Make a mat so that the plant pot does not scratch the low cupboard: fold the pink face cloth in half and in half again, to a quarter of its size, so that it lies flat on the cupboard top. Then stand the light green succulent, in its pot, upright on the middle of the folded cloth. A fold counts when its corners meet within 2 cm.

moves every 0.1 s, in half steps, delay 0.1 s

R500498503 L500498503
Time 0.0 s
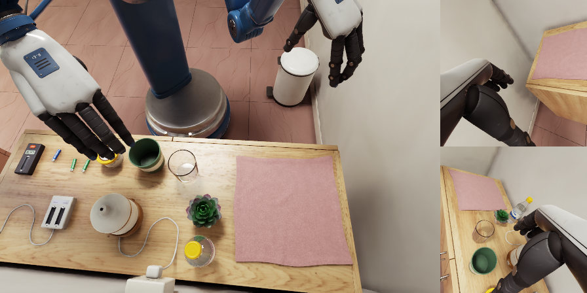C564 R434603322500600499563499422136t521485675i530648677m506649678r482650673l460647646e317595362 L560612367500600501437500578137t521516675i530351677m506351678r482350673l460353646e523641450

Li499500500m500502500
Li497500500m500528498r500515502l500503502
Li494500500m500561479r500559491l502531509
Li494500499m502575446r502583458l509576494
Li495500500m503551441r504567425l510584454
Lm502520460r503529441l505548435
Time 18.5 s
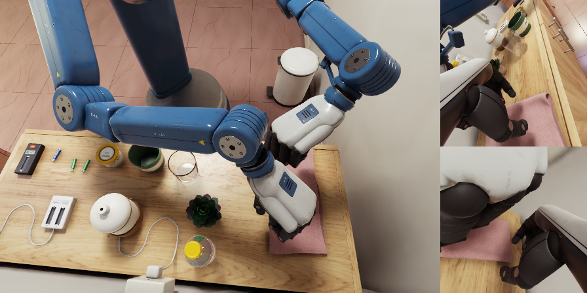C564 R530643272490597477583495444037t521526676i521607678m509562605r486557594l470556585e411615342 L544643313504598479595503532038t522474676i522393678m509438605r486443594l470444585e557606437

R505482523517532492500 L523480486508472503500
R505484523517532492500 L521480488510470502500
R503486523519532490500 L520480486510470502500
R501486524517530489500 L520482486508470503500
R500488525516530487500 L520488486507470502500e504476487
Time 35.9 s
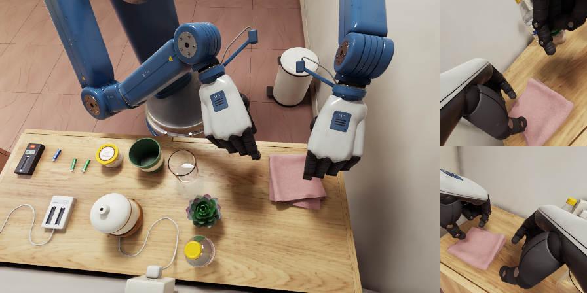C564 R515631319540591492507488401038t521526676i522607678m509562606r486557594l470556585e397646372 L555643303506599487543509590029t521468677i522399678m509438606r486443594l470444585e583573445

R431476495507480513500 L450520454500530477500e432504424
R432476496507480513500 L450518454500532477500e425508425
R432478496508482514500 L450518454500530480500e420508430
R434478495510482513500 L451518455500530480500
R441480496508484511500 L458516463500526480500
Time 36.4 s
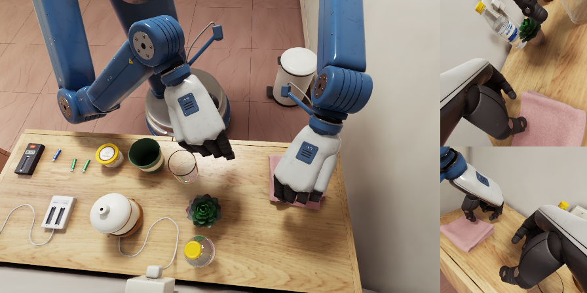C564 R496627317530595504524496403038t521526676i522607678m509562606r486557594l470556585e383640364 L543649290521597485567497574029t521468677i522399678m509438606r486443594l470444585e564574427

R453482498506486509500 L465514470500520483500
R470486501504490507500 L479506481499514490500
hold
hold
hold
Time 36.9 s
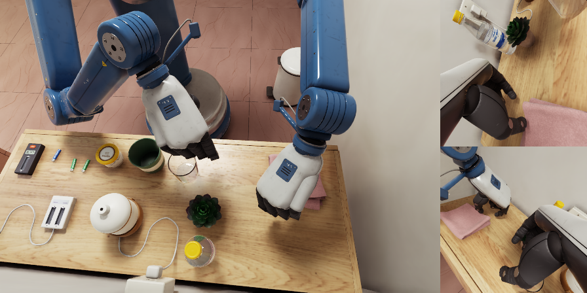C564 R489625317525596508531500405038t521526676i522607678m509562606r486557594l470556585e379637362 L538651285526595483575491566029t521468677i522399678m509438606r486443594l470444585e555574420

hold
hold
L498498510496506501500t500501500i499499500
L500498517489514503500t500502500i499498500
L507500524482520507500i500498500
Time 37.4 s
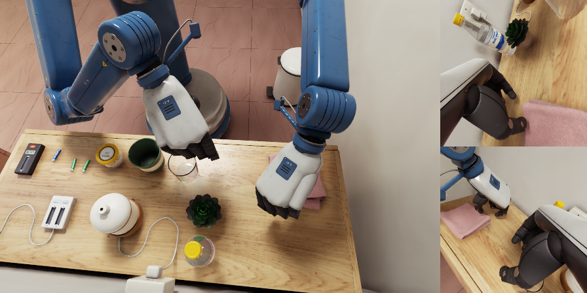C564 R489625317525596509531500405038t521526676i522607678m509562606r486557594l470556585e379637362 L537652285525594478578494563030t521469677i521398678m509438606r486443594l470444585e558576423

L508500528479524510500
R500498503 L509502530476528512500
L507502527476528512500
L507508524479526512500
L504510521481522510500e500546523
